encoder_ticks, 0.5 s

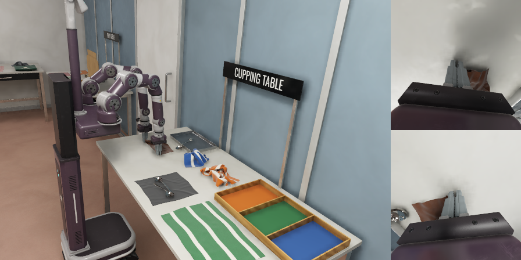R joints -13 48 38 87 -1 7 -75, 400 -108 22, 0 0 -100, -100 1 0, 6. L joints -10 51 34 89 1 6 -82, 406 130 20, 0 0 -100, 100 -1 0, 5. Torso joints 805. Base. Camera -396 -1715 885, 52 77 -36, 84 -54 6
1894,2594,2482,3036,2040,2125,1194,6,1938,2624,2436,3058,2062,2122,1111,5,805,0,0,2048

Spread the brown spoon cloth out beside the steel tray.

1891,2598,2491,3039,2040,2110,1197,4,1935,2627,2446,3063,2069,2104,1107,4,805,0,0,2048
